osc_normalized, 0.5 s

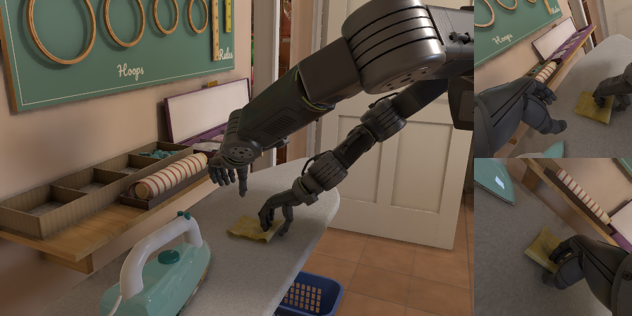R 457 189 893, 11 6 -99, 99 6 11, 27, tips 13 22 103, 17 61 105, 4 63 105, -10 61 102, -24 62 92. L 492 314 1046, 6 -29 -96, -83 52 -20, 40, tips 13 -13 104, 18 -65 105, 3 -65 106, -11 -66 102, -23 -68 92. Base. Camera 79 1016 1366, 48 -82 -30, -86 -50 0

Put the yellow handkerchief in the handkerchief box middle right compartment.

[0.036, 0.007, -0.002, 0.000, -0.025, 0.000, 0.50, -0.005, -0.011, 0.012, 0.000, -0.009, 0.003, 0.000, -0.011, 0.006, 0.000, -0.037, 0.000, 0.004, -0.036, 0.000, 0.000, 0.000, 0.000, 0.000, 0.000, 0.000, 0.00, 0.000, 0.000, 0.000, 0.000, 0.000, 0.000, 0.000, 0.000, 0.000, 0.000, 0.000, 0.000, 0.000, 0.000, 0.000, 0.000, 0.000, 0.000]
